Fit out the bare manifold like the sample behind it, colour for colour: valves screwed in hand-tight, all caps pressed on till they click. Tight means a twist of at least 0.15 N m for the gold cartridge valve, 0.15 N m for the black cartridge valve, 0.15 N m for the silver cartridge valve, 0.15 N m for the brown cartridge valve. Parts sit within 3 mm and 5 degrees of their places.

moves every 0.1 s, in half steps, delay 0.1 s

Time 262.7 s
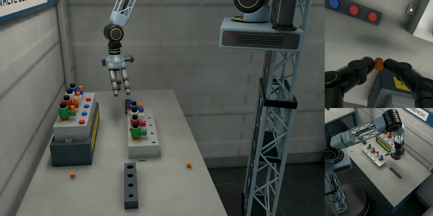C523 R446635622501600496538496408012t500481676i530611668m500517678r470611668e498466649

R585480385
R585484389498498499500
R583490389498496499500
R580498394
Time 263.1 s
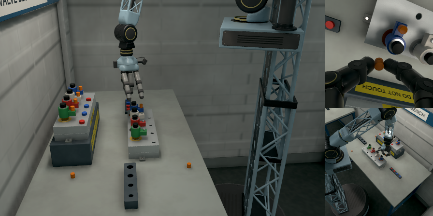C523 R464631598501600495539495408012t500482676i530611668m500517678r470611668e497455629

R576502404e493484403
R562518420499498498500e488502414
R546536440499498496500e480522416
R526544464e477532438
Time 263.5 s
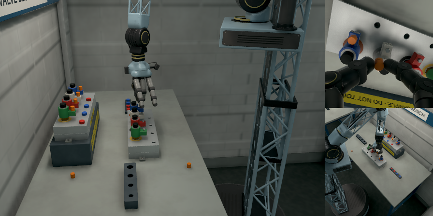C523 R478633580502600494541494409012t500482676i530611668m500517678r470611668e495451606

R509538485
R502524499
hold
hold
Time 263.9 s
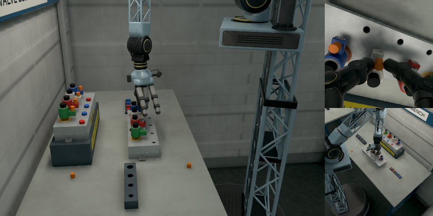C523 R480640576503600494541493409012t500482676i530611668m500517678r470611668e491457597

hold
R500500500t500505498i500501499m500492497
R498506501t500509496i500498501m500486494r500498502
R498510499t500512495i500494503m500481492r500493504
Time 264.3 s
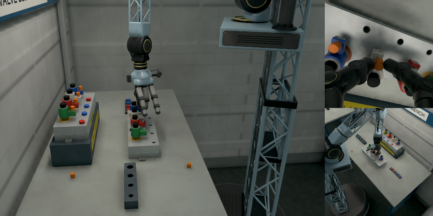C523 R480640576503600494541493409012t500482676i530611668m500517678r470611668e491457597

R498510499i500492505r500492505
R498508501i500492505
R499510502i500492504r500493504
R500510500i500493503
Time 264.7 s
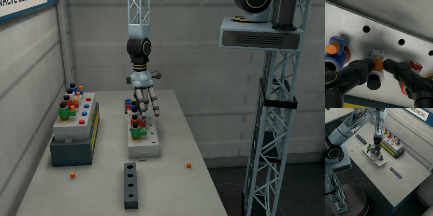C523 R480642576503600494541493409010t500483675i530603673m500516678r470603672e490459596

R500510500
R502510499i500496502r500497501
R502510499
R500510500r500498501
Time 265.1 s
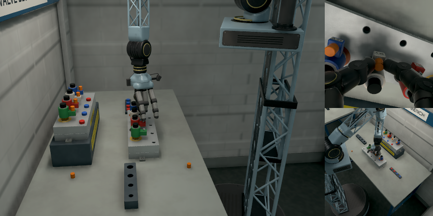C523 R480645576503600494541493409010t500483675i530596675m500516678r470598675e489461595

R500512500r500497501
R498512501
R498500501
hold
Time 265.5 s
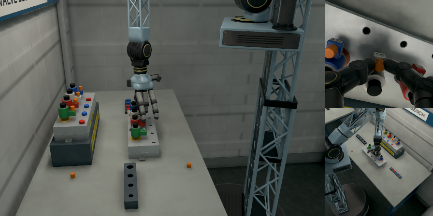C523 R480645576503600494541493409010t500484675i530595676m500516677r470594676e488462594

hold
R500502500
hold
hold
R499500496
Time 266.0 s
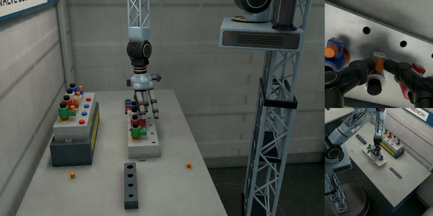C523 R480645576503600494541493409010t500483675i530595676m500516678r470594676e489461594

R500500494
R500502494
hold
hold
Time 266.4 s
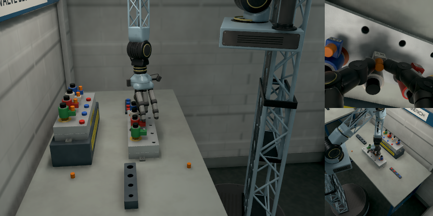C523 R480645576503600494541493409010t500483675i530595676m500516678r470594676e489461593

hold
R500502500t500505498m500490497
Rt500499500m500499500
Rm500501500
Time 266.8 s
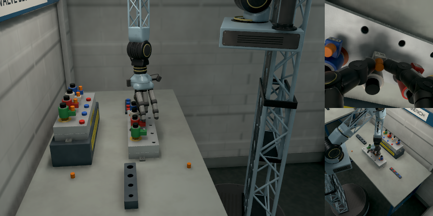C523 R480645575503600494541493409010t500483675i530595676m500516678r470594676e489461593

R501502502
R501500502t500499500m500501500
R500496500
R498484499t500494500i500502499m500504500r500502499
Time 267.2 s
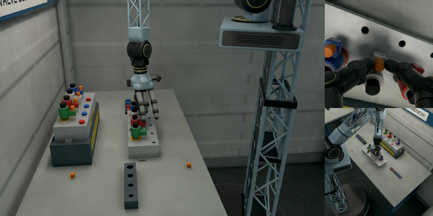C523 R480645576503600494541493409014t500481675i530595676m500519678r470594676e489461593

R499468496t500497500i500510495m500502500r500510495
R507454488t500494500i500512494m500504500r500512494
R516448475t500495500i500517490m500504500r500519489
R533460452501502502500i500516490r500518488
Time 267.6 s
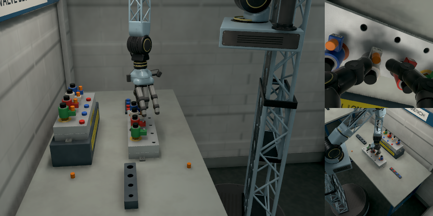C523 R481638574503600494541493409022t500476675i530604672m500522678r470604672e491456595

R544478433i500515489r500516489
R551496427i500512491r500511492
R549508433502500499500r500506495
R548514440502502499500i500504496r500503498
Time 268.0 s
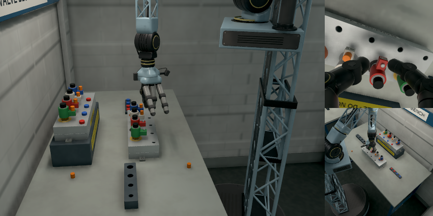C523 R490634560502600494540494409028t500473675i530622659m500525678r470623659e497450579

R549518433i500501499
R553524428i500501499r500503497
R557528425502500501500r500502498e533526388
R559534418502502501500
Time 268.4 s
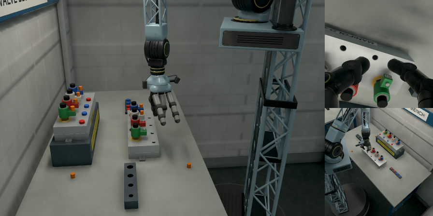C523 R500638546502600495539495408028t500473675i530625657m500525678r470624657e502453556

R569542401502502501500
R574546390502502501500e557546371
R571544394
R568542404502502501500
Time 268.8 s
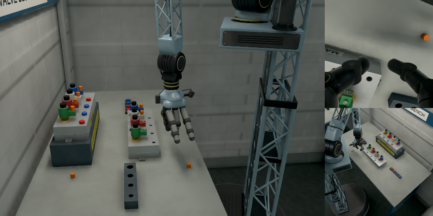C523 R514647526501600497537497407028t500473675i530625657m500525678r470625657e511461532

R566540406
R560540412
R546540430500500500500
R530538457
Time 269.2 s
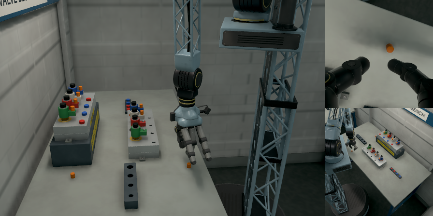C523 R527656507501600498537498407028t500473675i530625657m500525678r470625657e525470511

R515534478
R504526491
hold
hold
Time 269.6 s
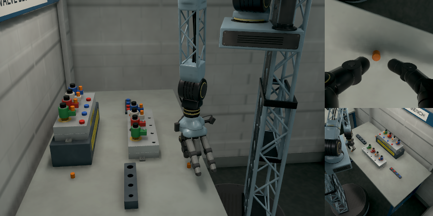C523 R530662502501600499536498407028t500473675i530625657m500525678r470625657e529477504

hold
hold
R501506502
R501514504
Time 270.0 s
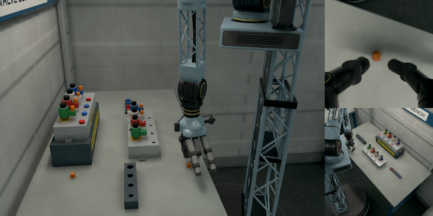C523 R530662502501600498537498407028t500473675i530625657m500525678r470625657e529477504

R502520506
R501524504t500501501m500498500
R501524504t500504501m500495500
R501520502
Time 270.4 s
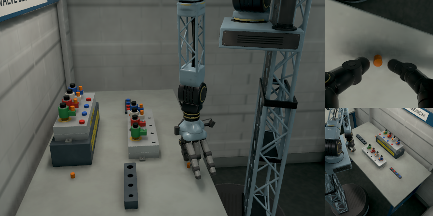C523 R530667503501600498537498407027t500473676i530625657m500524678r470625657e528481503

R501514502t500505500m500495500
R500510500t500506500m500495500
Rt500506500m500495500
R499506498m500495500
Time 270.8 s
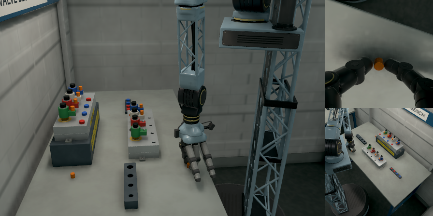C523 R530669504501600499536498407016t500478676i530625657m500518678r470625657e528484502

Rt500506500m500495500
Rt500503499i500499501m500496498r500499501
Ri500495504m500495498r500494505
Ri500493506r500493506
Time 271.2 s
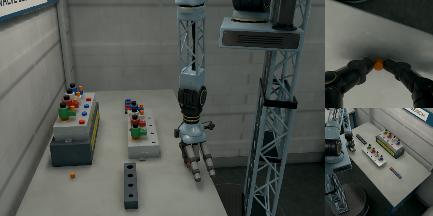C523 R530669504500600499536499407012t500480676i530624657m500516678r470624657e528484502

R499504498i500493506m500496498r500493506
R498490501i500492506r500492506
R492472508
R473456530
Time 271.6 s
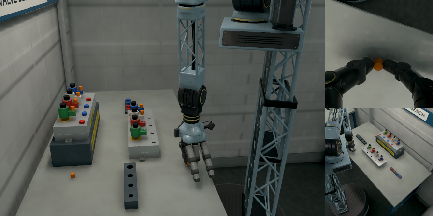C523 R530668504500600498537498407012t500480676i530615665m500516678r470615665e528483502

R452448554i500497502r500497502
R431448576498498499500
R421450591
R419452594498498499500
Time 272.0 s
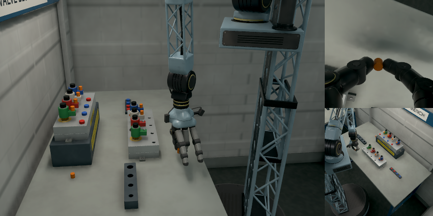C523 R519657516501600497537497407012t500480676i530612667m500516678r470612667e520473514

R421452587498498499500
R426454581498498499500
R427456577498498499500
R431458574498498499500
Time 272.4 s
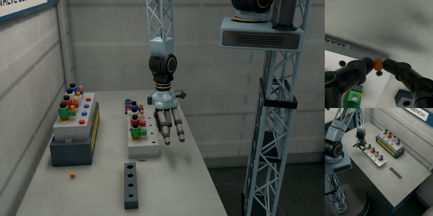C523 R503647534502600495539495408012t500480676i530611667m500516678r470612667e505463538

R431460574
R432462574499498498500
R441470565
R450482553498498501500
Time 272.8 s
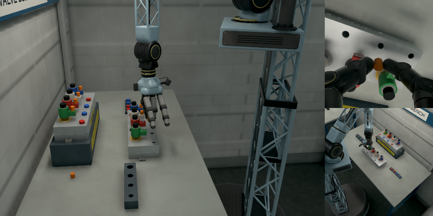C523 R488639549502600495540494409012t500480676i530611667m500516678r470612667e497456564

R469500533
R486516516
R495518503
hold
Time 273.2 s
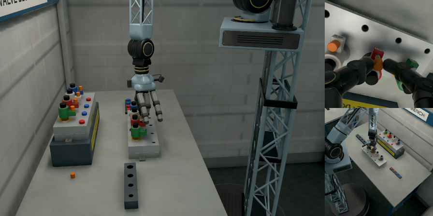C523 R483640555502600494541493409012t500480676i530611667m500516678r470612667e494456576

hold
hold
Rt500504499
R502504499t500507497i500499501m500490496r500498501
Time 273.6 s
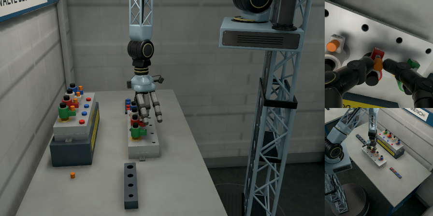C523 R482640555502600494541493409012t500480676i530611667m500516678r470612667e493457575

R502508501t500511495i500495503m500484493r500494503
R502510501t500512495i500493504m500482492r500492505
R500510500i500493504r500492505
R500510500i500492505r500493504
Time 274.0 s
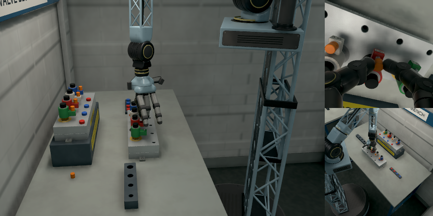C523 R483642555502600494541493409010t500482675i530606670m500515677r470605671e493458574

R500510500i500492504r500492504
R500510500r500493503
R500510500
R500510500i500497501
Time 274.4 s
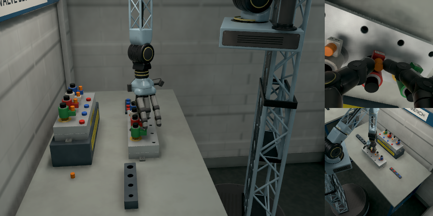C523 R483644555502600494541493409010t500482675i530597675m500515677r470597675e492460573

R500510500
R500510500
R499512498
R500500500
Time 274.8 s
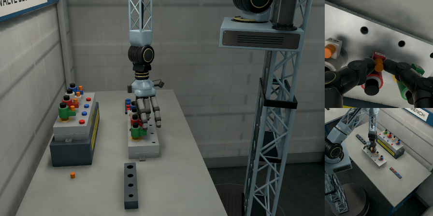C523 R483645555502600494541493409010t500482675i530595676m500515677r470596675e491462573

R500498500
hold
hold
hold
hold
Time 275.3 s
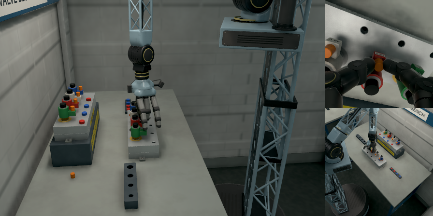C523 R483645555502600494541493409010t500482675i530595676m500515677r470596675e492461573

R500502500t500509497m500484494r500499501
R500504500t500504499m500492498
Rt500499500m500500501r500501500
Rm500501500r500500499
R502502499t500499500
R502496499t500499500m500501499
R502482501499502498500t500498500m500502500r500501500
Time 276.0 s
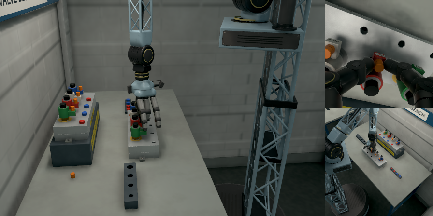C523 R483645555502600494541493409014t500480675i530595676m500517678r470595675e491462572

R500466500499504498500t500499500m500501500
R495446497500512500500t500496500i500502499m500504500r500502499
R491432490501520502500t500495500i500514492m500506500r500514493
R481430476500524500500t500495500i500520489r500520488
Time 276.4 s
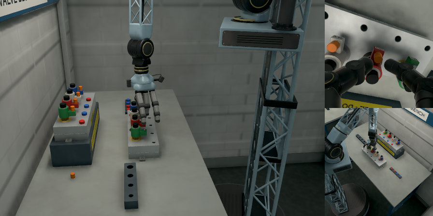C523 R482637555502600494535493407019t500478675i530596675m500520678r470597675e494456576

R469438463502526499500i500518490
R452456451502528499500t500498501i500513491r500514490
R442472435502532499500t500498501i500510492r500510493
R430490421502536499500i500508493r500507495
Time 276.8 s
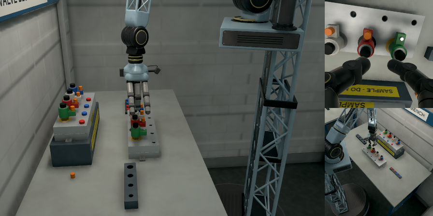C523 R475625546500600494516494401027t500474676i530617663m500524678r470618662e501446576

R421504413500540500500i500506495r500505496
R417516406500542500500r500502498
R415524404502544499500
R417534404502544501500
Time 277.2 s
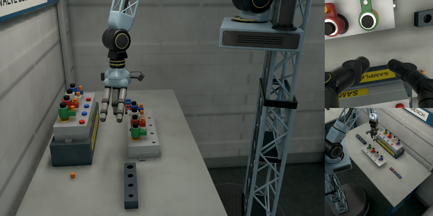C523 R458627528500600495486495401028t500473676i530624657m500524678r470624658e499452565

R417542404501544502500
R414546403501544502500
R413548405501544502500
R416554408501542502500
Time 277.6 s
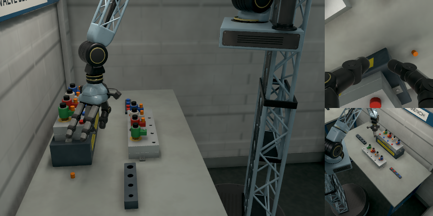C523 R440635507499600497455497411028t500473676i530624657m500524678r470624657e496469549

R421560413501542502500
R431568425501540502500
R442574437501538502500
R460574457501532502500
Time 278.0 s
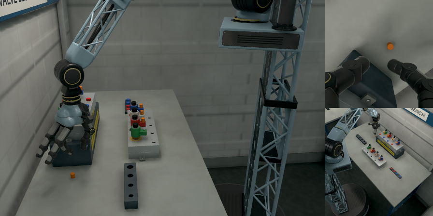C523 R424648490500600499430499429028t500473676i530624657m500524678r470624657e494494535

R474568474499524504500
R485554490499514504500
R495538497499506502500
R499518502499502502500
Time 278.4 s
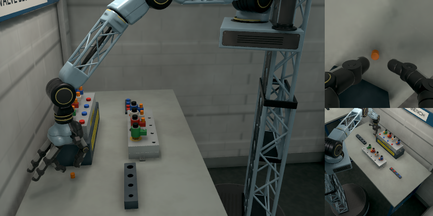C523 R419661485499600500420499440028t500473676i530624657m500524678r470624657e494514530

hold
hold
R501500502
hold
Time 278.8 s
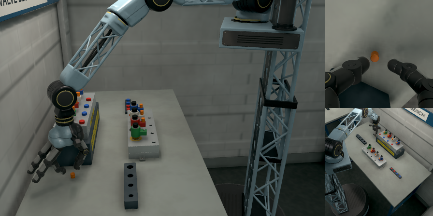C523 R419662485498600499419498441028t500473676i530624657m500524678r470624657e494516530

R502502501
R505504503
R505506503
R503508505
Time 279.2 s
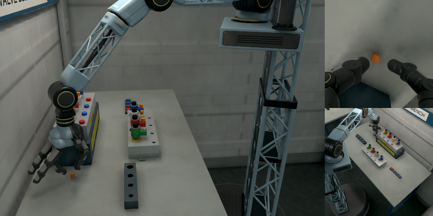C523 R420663485498600499419498441028t500473676i530624657m500524678r470624657e494516530

R503516503
R503522503t500502500m500499501
R501524502t500506500m500496501
R501520502
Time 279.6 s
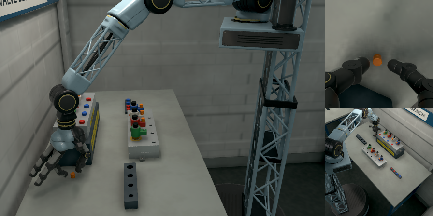C523 R420667486498600499419498441027t500473676i530624657m500524678r470624657e494518530

R500514500t500506500m500494500
R500508500t500506500m500494500
Rt500505500m500494500
Rt500505500m500494500
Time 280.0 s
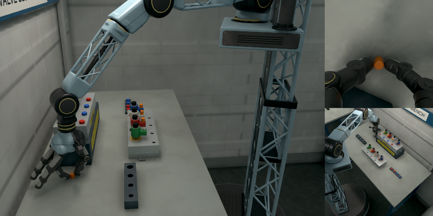C523 R420669486498600499419498441015t500480676i530624657m500518679r470624657e494521530

R500506500t500502499m500497498
Rt500503498i500495504m500494497r500495504
Ri500493506m500495497r500493506
Rt500504499i500493506m500494498r500492506
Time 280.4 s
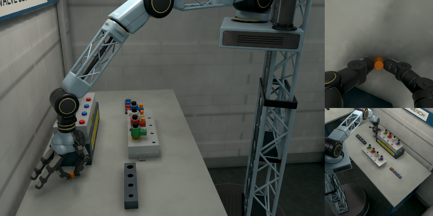C523 R420669486499600499419498441012t500481676i530622659m500516678r470622659e494521530

R500502500i500493506r500493506
R502490501i500494505r500493505
R505472503
R511444510500496500500i500499501e507434494
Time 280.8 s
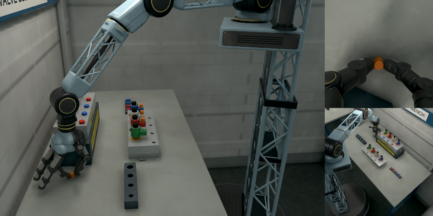C523 R421668486499600499419498441012t500481676i530615666m500516678r470613666e494520530

R521424517500490500500e508406500
R537418530500476500500t500504499i500502498r500499501
R552420540498462501500
R563422552498452501500
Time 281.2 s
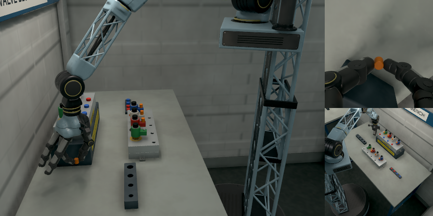C523 R426653490498600498427497431012t500481676i530614666m500516678r470611667e495502531

R575424559500446500500
R584428567499442498500
R588432574499440498500
R591438579499440498500
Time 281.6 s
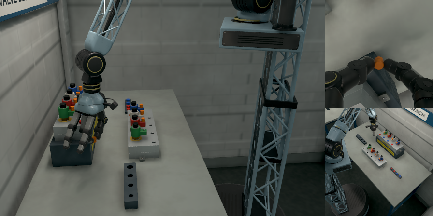C523 R442638503497600496460495408012t500481676i530610669m500517678r470611668e497476542

R597442578499440498500
R600448575499440498500
R599456577499440498500
R594472575499446496500
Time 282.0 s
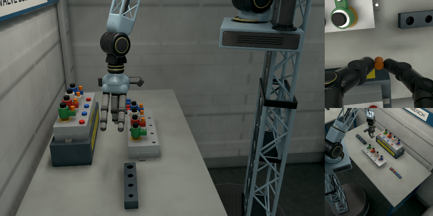C523 R463626518498600494503494400012t500481676i530610669m500517678r470611668e501455557

R585490564499454496500
R572514554499466496500
R559536544501480498500
R542554532501492498500
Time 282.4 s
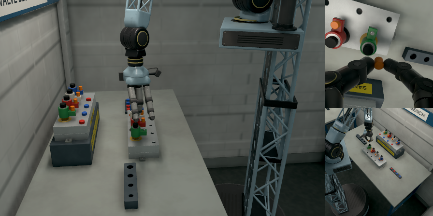C523 R480625531501600493532493406012t500481676i530610669m500517678r470611668e503447567

R528564520
R513560511
R505546505
R502526501
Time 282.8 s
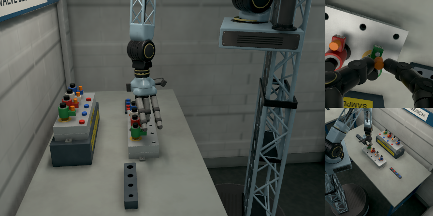C523 R485638535503600493534493406012t500481676i530610669m500517678r470611668e499455562

R500510500
R500502500
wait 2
R500502500t500507498i500507495m500490497
R498506501t500511496i500505496m500483494r500497501
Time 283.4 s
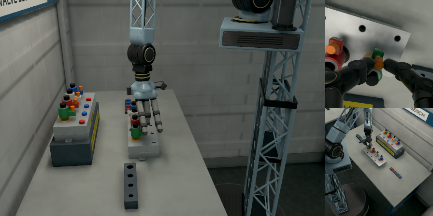C523 R485640535502600494534493406012t500481676i530610669m500517678r470611668e497458561

R496510501t500513495i500501499m500479492r500495503
R498512501i500497502r500492504
R501510502i500492505r500492505
R500510500i500492505r500492505
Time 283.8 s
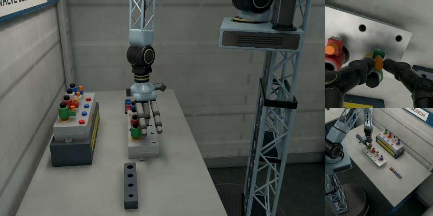C523 R484642535503600494534493406010t500482676i530613667m500515678r470606670e497460560

R500510500i500493504r500492504
R500510500i500494504r500495502
R500508500i500494503
R500508500r500498500
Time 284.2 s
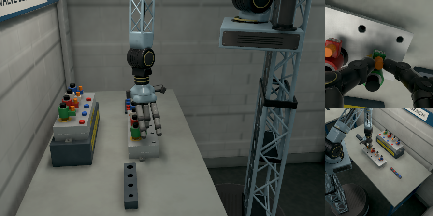C523 R484644535503600494534493406010t500482676i530604672m500516678r470596676e496462559

R500510500
R498512501t500513495i500497501
R500500500i500496501
hold
